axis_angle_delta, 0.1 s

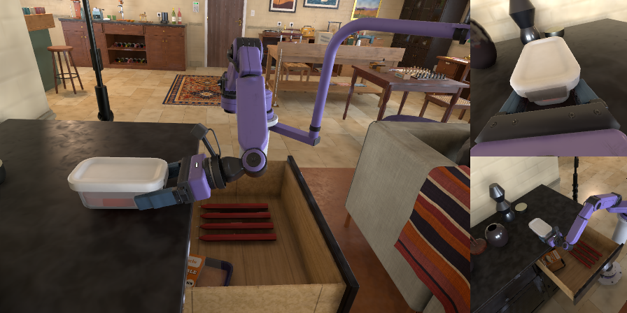R 601 180 264, 67 -68 -28, -71 -70 0, 79. Camera 843 595 594, -68 -56 -48, -66 75 6

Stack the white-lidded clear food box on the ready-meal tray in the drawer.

position: 0.2 -0.2 0.7; rotation: -0.67 -0.74 0.00 3.4; gripper: 6.9
